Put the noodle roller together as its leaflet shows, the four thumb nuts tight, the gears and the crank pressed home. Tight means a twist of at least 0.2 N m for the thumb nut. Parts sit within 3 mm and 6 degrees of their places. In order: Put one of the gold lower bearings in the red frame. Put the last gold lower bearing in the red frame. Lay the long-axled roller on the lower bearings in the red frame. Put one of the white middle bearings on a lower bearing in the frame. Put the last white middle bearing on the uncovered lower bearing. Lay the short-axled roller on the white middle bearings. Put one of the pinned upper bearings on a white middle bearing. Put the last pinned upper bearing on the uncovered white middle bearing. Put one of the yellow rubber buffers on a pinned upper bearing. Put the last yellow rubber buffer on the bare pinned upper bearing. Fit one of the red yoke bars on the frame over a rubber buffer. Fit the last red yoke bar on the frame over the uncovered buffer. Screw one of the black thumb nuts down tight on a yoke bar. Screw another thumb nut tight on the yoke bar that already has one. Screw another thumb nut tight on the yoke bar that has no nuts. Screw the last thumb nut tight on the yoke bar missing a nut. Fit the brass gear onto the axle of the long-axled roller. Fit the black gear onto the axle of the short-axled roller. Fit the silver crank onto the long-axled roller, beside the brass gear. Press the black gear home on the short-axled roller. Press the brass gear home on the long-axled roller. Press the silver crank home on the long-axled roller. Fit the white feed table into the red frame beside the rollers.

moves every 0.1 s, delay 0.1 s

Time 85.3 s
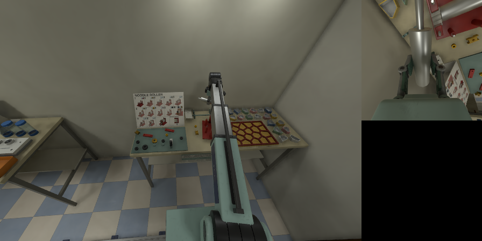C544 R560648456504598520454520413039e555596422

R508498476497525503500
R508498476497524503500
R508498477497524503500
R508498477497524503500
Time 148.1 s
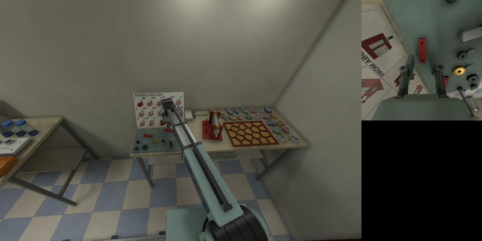C544 R477686421501600501478501402036e486628399

hold
hold
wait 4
R500503499
R500507499500501500500
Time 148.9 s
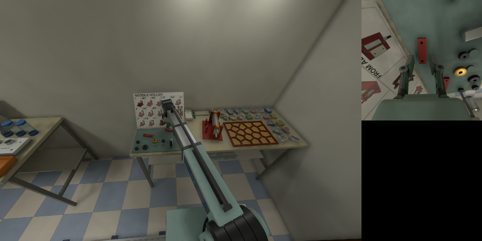C544 R476687422501600501478501402036e485630399

R500513498
R500517498
R500519499
R500518499
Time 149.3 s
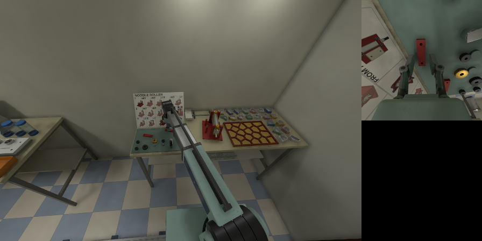C544 R476691421501600501477501403036e485633398

R500516500
R500512500
hold
R500504500
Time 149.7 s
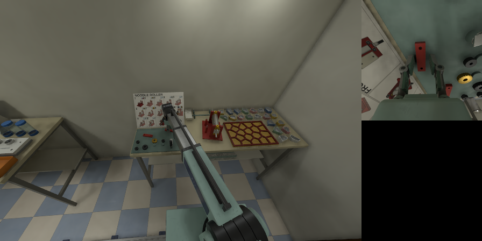C544 R476696421501600501477501403036e485637398

hold
hold
hold
hold
R500500500500500500476
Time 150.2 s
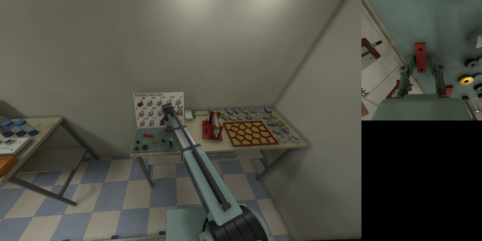C544 R476696421501600501477501403036e485638398

hold
hold
hold
hold
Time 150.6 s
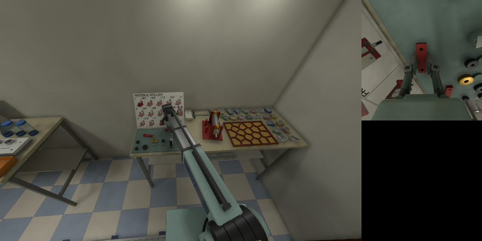C544 R476696421501600501477501403021e485638398

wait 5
R500493500
R500486500
R500474500
R503466501
R514459503
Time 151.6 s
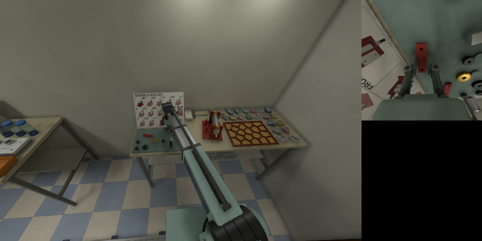C544 R476692421501600501477501403021e485635398

R527457505500499500500
R538457506
R544459507500498500500
R546459508500498500500
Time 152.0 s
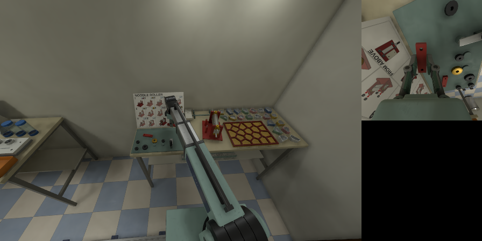C544 R484679422500600501478501402021e491624399

R547460510500497500500
R549462512
R552466513500497500500
R555471514501497499500
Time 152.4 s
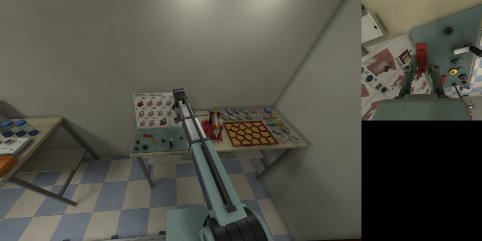C544 R499666426500600501481501402021e503613401

R557474514501497499500
R557476515501497499500
R558476516500497499500
R558477517500497500500
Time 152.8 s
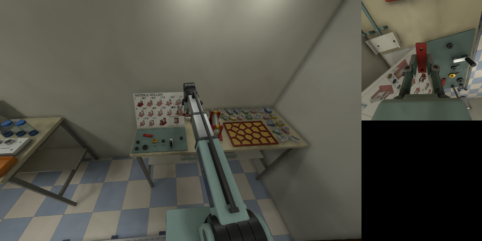C544 R516658430501600502484502401021e518606405

R558478517500497500500
R558480516500497500500
R559482515500497499500
R560487513
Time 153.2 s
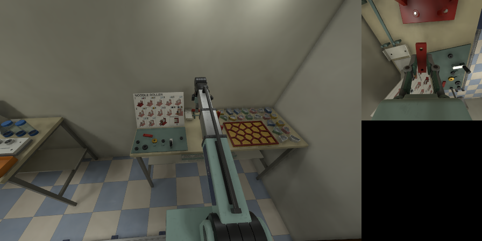C544 R534651435500600502488502401021e533599410

R562492512500498499500
R563495510
R563497510
R564500510
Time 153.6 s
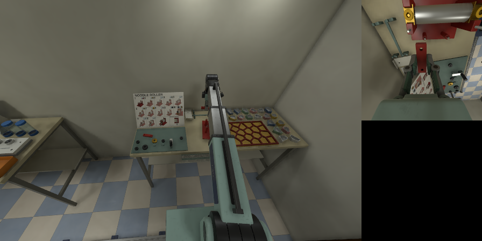C544 R553649439501600502490502401021e550596415

R561503510500499500500
R549507509
R534510507
R517511504
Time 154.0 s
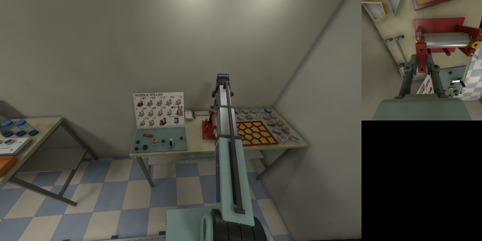C544 R571650442500600502490502400021e566597418

R507510502
R502506500
hold
hold
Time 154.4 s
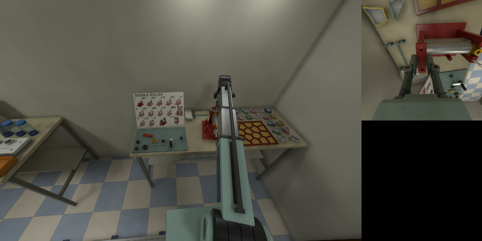C544 R574653443501600502490502400021e570600419

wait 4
R499500500
R498500500
hold
R497500501
R498500501500501500500
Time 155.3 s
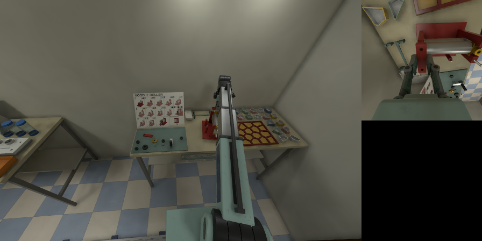C544 R574653443501600502490502400021e570600419

R498500501
hold
R499499500
hold
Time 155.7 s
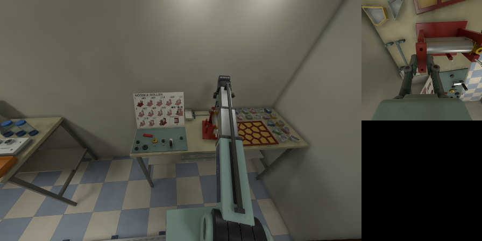C544 R573653443501600502489502401021e569600419

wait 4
R500500500
hold
R500501500
hold
R500501500
R500501499
R500502499
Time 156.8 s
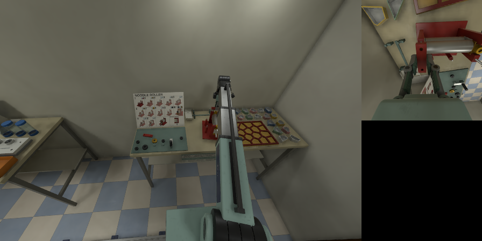C544 R573653443501600502489502401021e569600419

R500502500
R500502500
R500503500
R500504500
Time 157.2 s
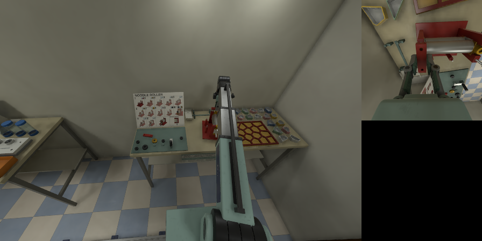C544 R573654443501600502489502401021e569601419

R500505500
R500506500
R500506500
R499505500
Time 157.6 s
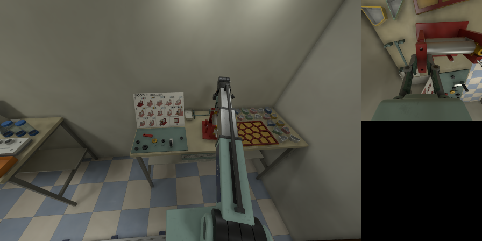C544 R573656443501600502489502401021e569602419

R499506500
R499506500
R499506500
R499506500
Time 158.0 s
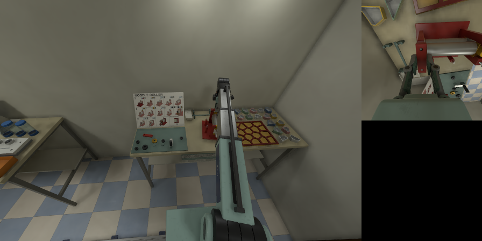C544 R573657443501600502489502401021e569604419

R499506500
hold
R499503500
hold
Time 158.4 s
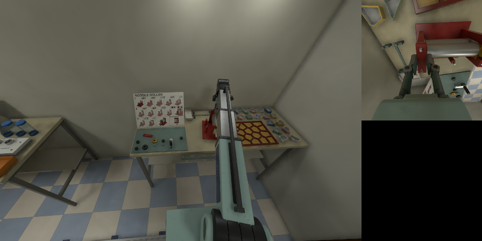C544 R573659443501600502490502401021e569605419

hold
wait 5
R499501500500500500515
R499501500500500500513
hold
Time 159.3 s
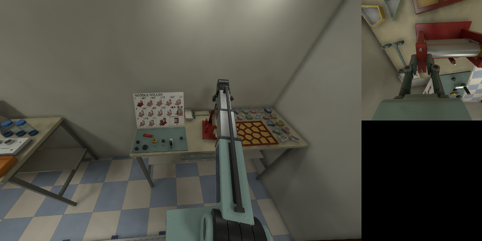C544 R573660443501600502489502401021e569606419

hold
hold
hold
hold
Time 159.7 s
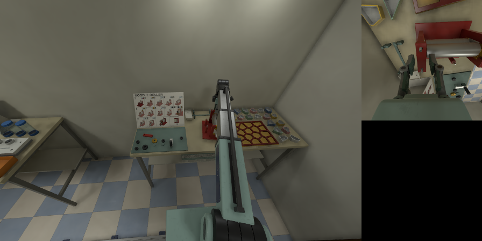C544 R573660443501600502489502401034e569606419

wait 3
R500496500
R500491500
R501484500
R498479499
R487479495
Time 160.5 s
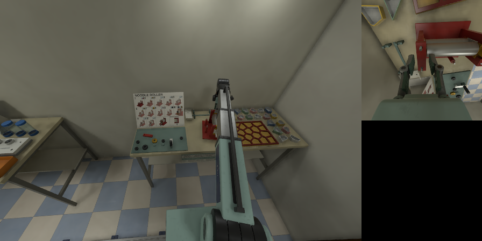C544 R573657443501600502489502401035e569603419

R472482490500500500504
R456488486
R445492484
R440498483
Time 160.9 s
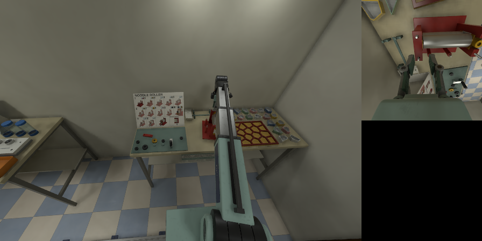C544 R566652441501600502489502401036e563599417

R438504483500500500497
R438509484
R438512484500501501500
R438512484
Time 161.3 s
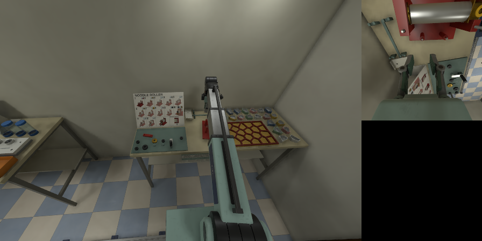C544 R548652436501600502489502401038e546599411

R438511484
R437511485500501500500
R436511486500501500500
R436511485
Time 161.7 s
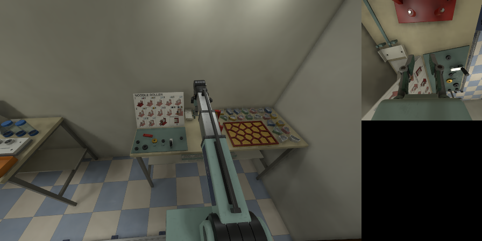C544 R528656431501600502488502401036e530603406

R436510485500501501500
R436510484
R436510485500502501500
R436511484
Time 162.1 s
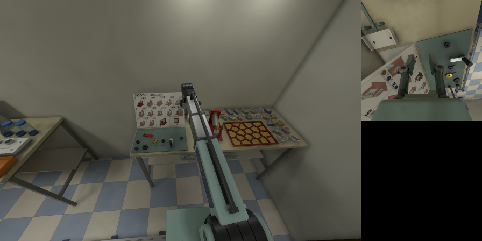C544 R508659426501600502487502401036e513606402

R437511484
R438512484
R439512484499501501500
R439512484
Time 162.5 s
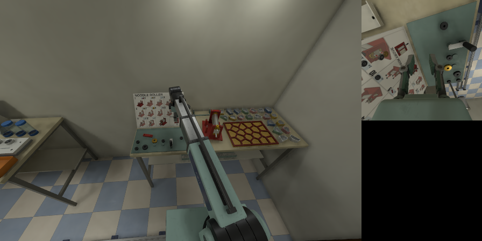C544 R486663421501600502486502401036e492609397

R439512484
R438512484500501500500
R437512484500501500500
R437513484
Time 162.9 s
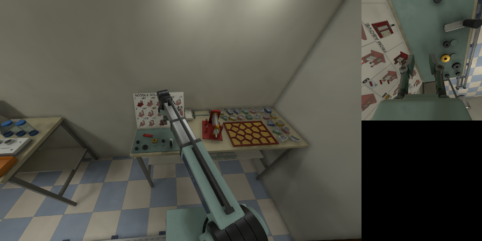C544 R470666416501600501485501401036e480612394

R438516484500501501500
R441521484
R444526485
R448530487
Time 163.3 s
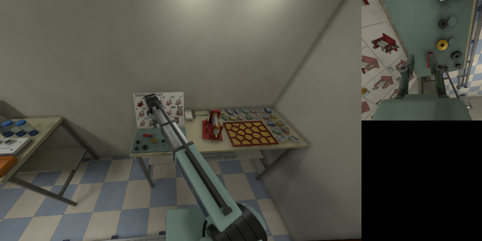C544 R450671411501600502484502401036e463616390

R453533489
R465531492
R478526496
R489520498
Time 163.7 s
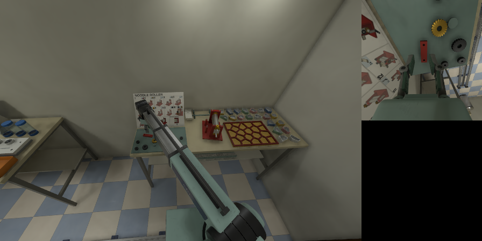C544 R435681407500600502484502401036e450624387

R495514500
R498509500
hold
hold
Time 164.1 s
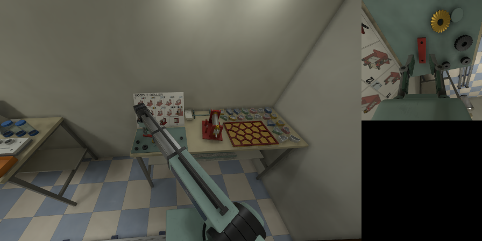C544 R432686407500600501484502401036e447629387

hold
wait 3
R500503500
R500507500
R500514499
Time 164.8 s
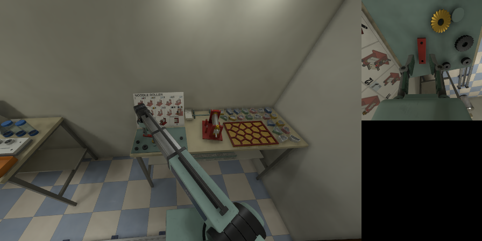C544 R432687407500600501484501401036e447629387

R500518499
R499520499500501500500
R499519500
R499517500
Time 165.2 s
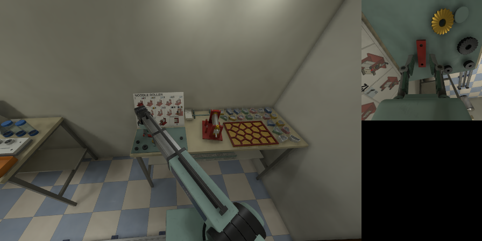C544 R432692407500600501483501401036e447633387

R500513500
R500508500
hold
hold
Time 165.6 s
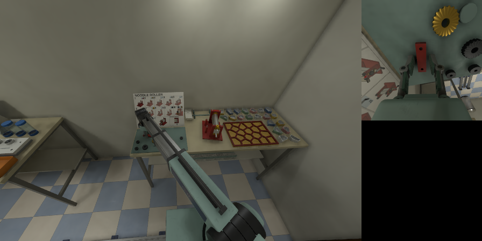C544 R432696407500600501483501402036e447638387

hold
hold
R500500500500500500476
hold
hold
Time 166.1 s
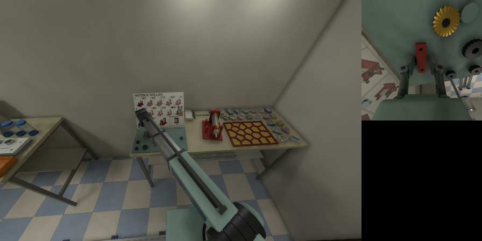C544 R432696407500600501483501402025e447638387

hold
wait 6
R500494500
R500485500
R500473500
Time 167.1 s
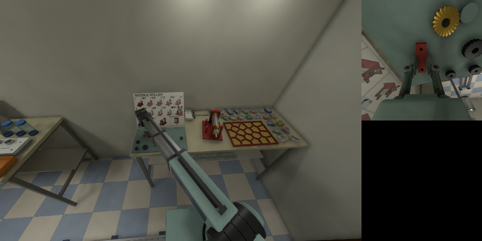C544 R432696407500600501483501402021e447638387

R503464499
R517461499500499500500
R535462499
R549464499
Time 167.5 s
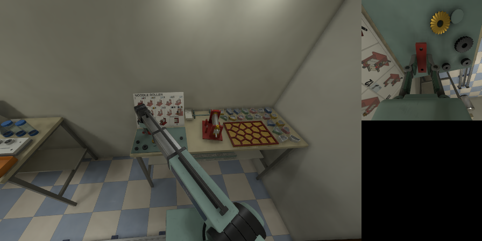C544 R436684407500600502483502401021e451627386

R555466499500499500500
R557467499
R559469499500499499500
R562472499500499499500
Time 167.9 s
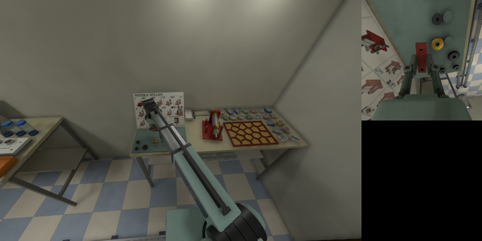C544 R451675406500600502484502401021e462620385

R563476499
R564479499500498500500
R564481499
R564481499
